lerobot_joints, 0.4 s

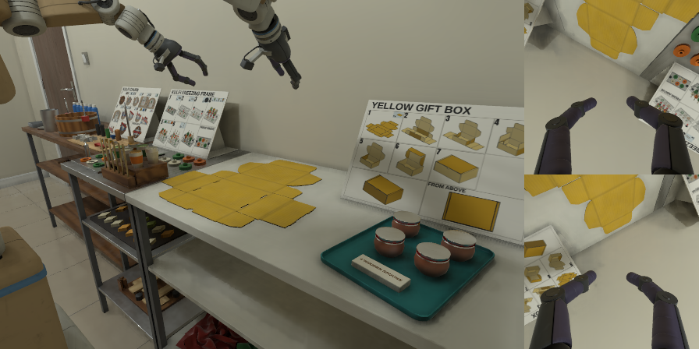R joints 72 12 -58 57 -44 -40 31, 683 -112 1140, 73 21 -65, 19 85 49, 44, tips 0 -31 146, 0 30 147. L joints 76 31 -67 65 -46 -24 37, 681 243 1140, 73 -21 -65, -19 85 -49, 44, tips 0 31 146, 0 -30 147. Torso joints 654. Base. Camera 4 -608 1178, 71 62 -33, 65 -76 -3
{"right_j1.pos": 72.4, "right_j2.pos": 11.8, "right_j3.pos": -57.7, "right_j4.pos": 57.5, "right_j5.pos": -44.2, "right_j6.pos": -39.9, "right_j7.pos": 31.5, "right_grip.pos": 35, "right_thumb_x.pos": 0.0, "right_thumb_y.pos": -31.0, "right_thumb_z.pos": 146.1, "right_index_x.pos": 0.0, "right_index_y.pos": 30.0, "right_index_z.pos": 146.6, "left_j1.pos": 75.8, "left_j2.pos": 31.2, "left_j3.pos": -66.8, "left_j4.pos": 65.2, "left_j5.pos": -45.8, "left_j6.pos": -24.0, "left_j7.pos": 36.6, "left_grip.pos": 35, "left_thumb_x.pos": 0.0, "left_thumb_y.pos": 30.6, "left_thumb_z.pos": 146.0, "left_index_x.pos": 0.0, "left_index_y.pos": -30.4, "left_index_z.pos": 146.8, "t1.pos": 654.3, "forward.pos": 0.0, "left.pos": 0.0, "turn_left.pos": 0.0}

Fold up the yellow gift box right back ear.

{"right_j1.pos": 71.5, "right_j2.pos": 11.6, "right_j3.pos": -55.4, "right_j4.pos": 57.9, "right_j5.pos": -44.1, "right_j6.pos": -41.3, "right_j7.pos": 29.6, "right_grip.pos": 35, "right_thumb_x.pos": 0.0, "right_thumb_y.pos": -30.7, "right_thumb_z.pos": 146.2, "right_index_x.pos": 0.0, "right_index_y.pos": 30.9, "right_index_z.pos": 147.2, "left_j1.pos": 74.4, "left_j2.pos": 30.8, "left_j3.pos": -63.4, "left_j4.pos": 64.9, "left_j5.pos": -46.6, "left_j6.pos": -25.5, "left_j7.pos": 34.4, "left_grip.pos": 35, "left_thumb_x.pos": 0.0, "left_thumb_y.pos": 30.8, "left_thumb_z.pos": 146.0, "left_index_x.pos": 0.0, "left_index_y.pos": -30.1, "left_index_z.pos": 146.9, "t1.pos": 612.5, "forward.pos": 0.0, "left.pos": -0.2, "turn_left.pos": 0.0}
